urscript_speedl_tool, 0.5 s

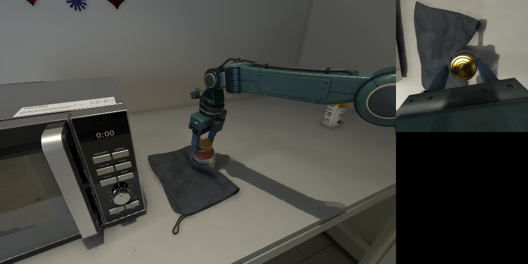R 16 309 516, -15 97 18, 69 -2 72, 66. Camera 406, 0 46 89, 100 0 0

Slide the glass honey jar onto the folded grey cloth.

speedl(in_tool([0.000, 0.000, 0.000, 0.00, 0.00, 0.00]), a=5)
rq_move(94)
